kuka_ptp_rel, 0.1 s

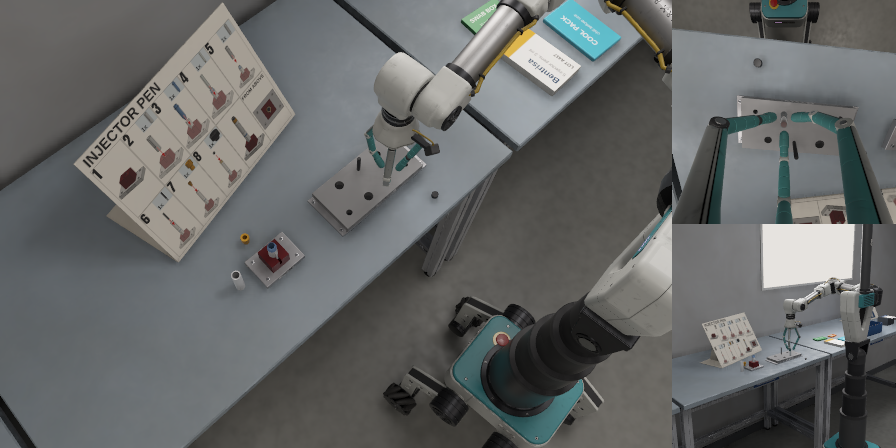R joints 96 25 -108 115 87 -74 30, 490 -3 70, 0 0 -100, 50 87 0, 26, tips 0 -20 200, 16 10 200, -17 10 200. Torso joints 402. Base. Camera 160 532 1208, 27 -30 -92, -75 -67 0

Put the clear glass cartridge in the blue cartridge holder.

GRIP(19.1)
SET_thumb({thumb_x 0.0, thumb_y 3.0, thumb_z 0.0})
SET_index({index_x -1.9, index_y -1.5, index_z 0.0})
SET_middle({middle_x 1.8, middle_y -1.5, middle_z 0.0})
